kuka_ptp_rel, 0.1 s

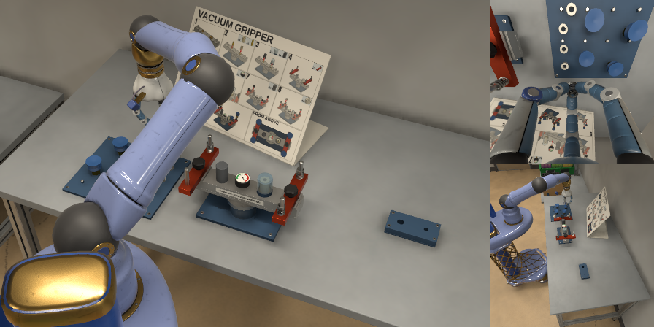R joints -121 -57 -107 94 -57 73 -5, 540 -123 157, 1 0 -100, 87 50 1, 12, tips 0 -14 146, 12 7 146, -13 7 146. Torso joints 569. Base. Camera -682 -165 1145, 72 -10 -68, -13 -99 1

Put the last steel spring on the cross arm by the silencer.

PTP_REL {A1 3.70, A2 1.36, A3 2.60, A4 2.63, A5 0.87, A6 0.45, A7 -3.61}
GRIP(0.0)
